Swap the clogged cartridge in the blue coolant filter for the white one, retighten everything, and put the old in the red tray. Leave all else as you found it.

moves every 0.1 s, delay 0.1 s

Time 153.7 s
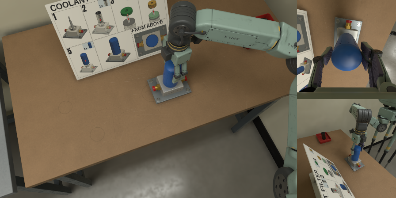C566 R525685361500600500546500411069e612638342

R500500500500465500500
R500500500500448500500
R500500501500443500500
R500500500500441500500e498519508
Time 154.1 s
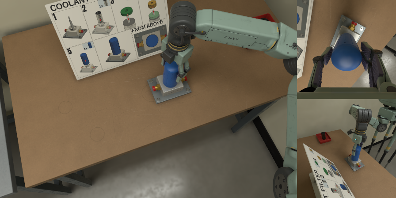C566 R525684361500600500584500445069e612642344

R500500500500440500500
R500500500500440500500
R500500500500441500500
R500500500500441500500
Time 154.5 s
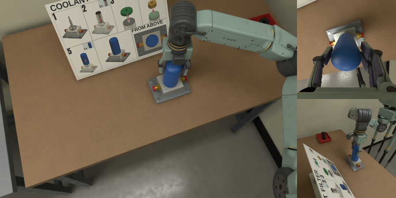C566 R525684361500600500596500527069e611649347

R500500500500442500500e500503501
R500501500500440500500e500500500
R500500500500441500500
R500500500500441500500e501498499
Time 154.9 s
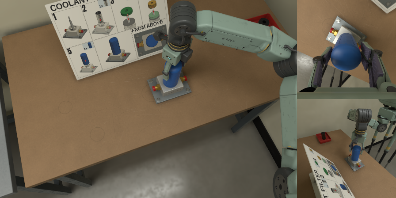C566 R525685361500600500544500590069e610651347

R500500500500441500500
R500499500500441500500e500500500
R500500500500442500500e501497499
R500500500500442500500
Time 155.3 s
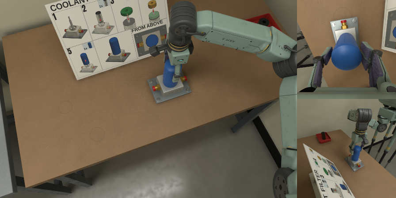C566 R525684361500600500462500592069e610650347

R500500499500441500500e500501500
R500501500500441500500e501497499
R500500501500441500500
R500500500500440500500e500500500
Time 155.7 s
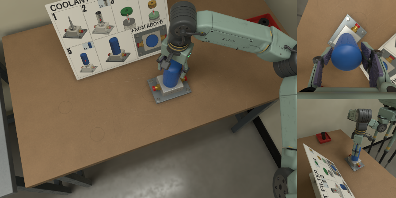C566 R525685361500600500406500533069e610650347

R500500500500441500500e501497499
R500500500500442500500
R500500500500441500500e499500500
R500501500500453500460e500497499
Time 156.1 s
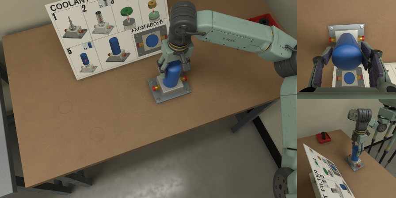C566 R525684361500600500412500452069e610650347

R500499500500476500460
R500499500500493500460
R500500500500500500460
R500501500500501500490
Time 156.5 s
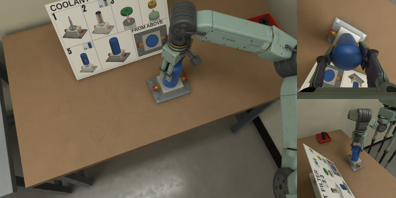C566 R525684361500600500432500426059e611649347

R500501500500500500490
R500501500500500500490
hold
hold
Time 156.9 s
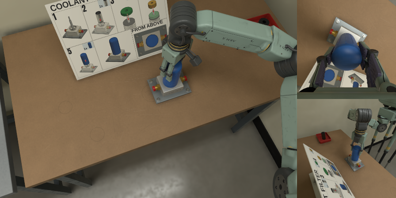C566 R525684361500600500432500427058e611649347

hold
R500501500500524500500
R500501500500547500500
R500501500500558500500
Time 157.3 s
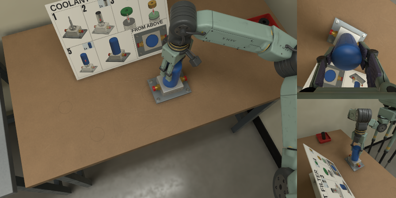C566 R525684361500600500418500443058e611647346

R500501500500559500500
R500501500500559500500e502482492
R500501500500558500500e502485493
R500501501500559500500e500497499
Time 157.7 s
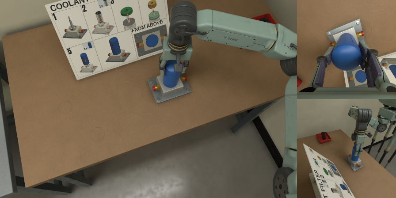C566 R525684361500600500403500523058e612641343

R500501501500559500500
R500501501500559499500e499501501
R500501501500559499500
R500501501500559500500e499502501
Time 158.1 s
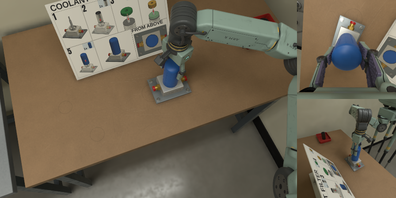C566 R525684361500600500444500583058e612641343

R500501501500559500500e499501500
R500501501500559500500e499502501
R500501501500559500500e500501501
R500501501499558500500
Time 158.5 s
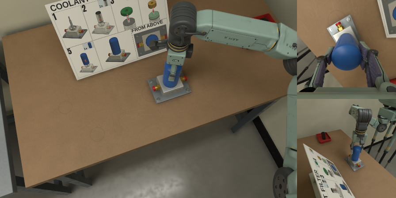C566 R525685361500600500534500594058e612641343

R500501501499559500500e500501500
R501501500500559500500
R500501500500559500500e500504502
R500501500500559500500e500502501
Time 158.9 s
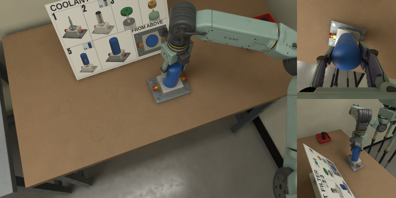C566 R525685361500600500593500537058e612640343

R500501500500559500500e500503501
R501501500500559500500e501501500
R501501500500559500500e501499500
R500501500500559500500e501502501
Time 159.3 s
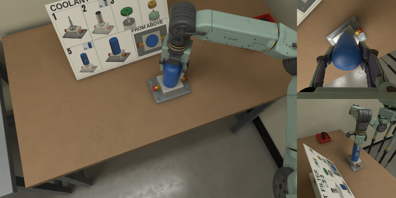C566 R525685361500600500590500456058e612640343

R500501500500556500514
R500501500500535500511
hold
hold
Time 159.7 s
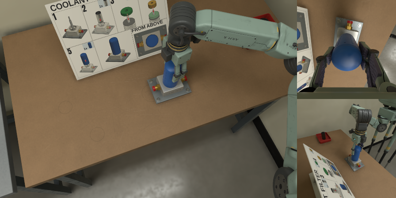C566 R525685361501600500547500412062e612639343

R500499500500496501500
R500499500500477501500
R500500500500455500500
R500501500500444500500
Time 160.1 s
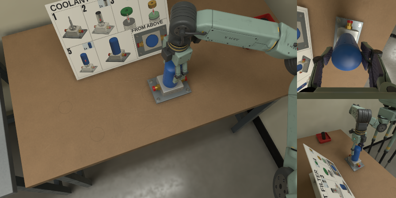C566 R525685361500600500563500422069e612641344

R500501500500440500500
R500500500500441500500e496517507
R500500500500441500500
R500500500500440500500
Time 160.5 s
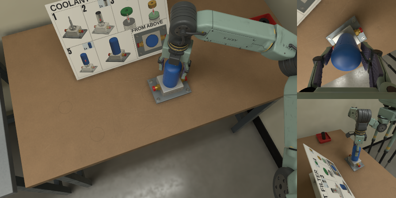C566 R525685361500600500599500485069e612646346

R500500500500440500500
R500500500500442500500e499500500
R500501500500441500500
R500500500501441500500e501497499
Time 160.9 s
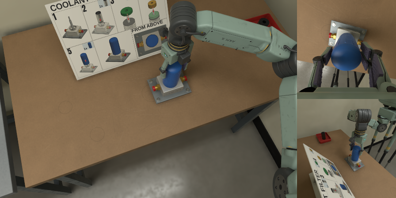C566 R525685361500600500570500571069e610650347

R500500500500440500500e501497499
R500499500500441500500
R500500500500442500500e500501500
R500501500500442500500e501498499
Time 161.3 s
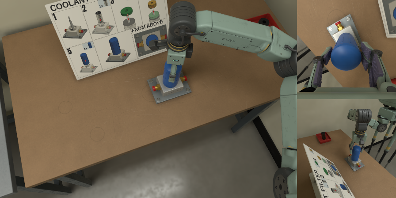C566 R525685361500600500493500600069e610650347

R500500500500441500500
R500499500500440500500e500499500
R500500500500440500500e501499500
R500500500500442500500
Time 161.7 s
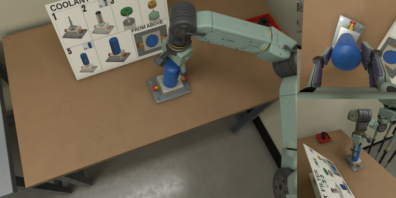C566 R525685361500600500420500560069e611650347

R500500500500442500500e501498499
R500501500500442500500
R500500500500440500500e500501500
R500500500500440500500e501497499
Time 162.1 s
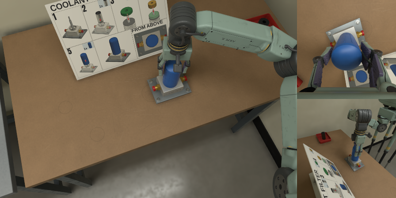C566 R525685361500600500400500492069e611650347

R500500501500446500460
R500499500500465500460
R500500500500486500460
R500500500500498500460
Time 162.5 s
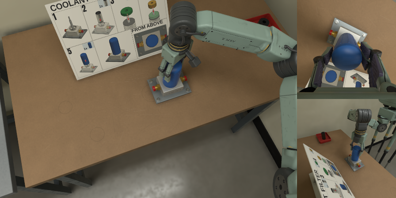C566 R525685361500600500430500428065e610650347

R500500500500500500460
R500500500500500500490
R500500500500500500490
R500500500500500500490
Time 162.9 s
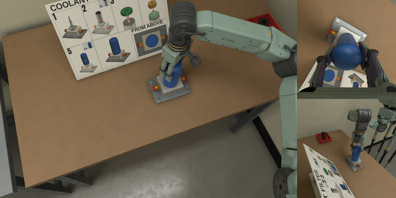C566 R525685361500600500432500426058e610651347

R500500500500504500500
R500500500500524500500
R500501500500545500500
R500501500500556500500e503484494
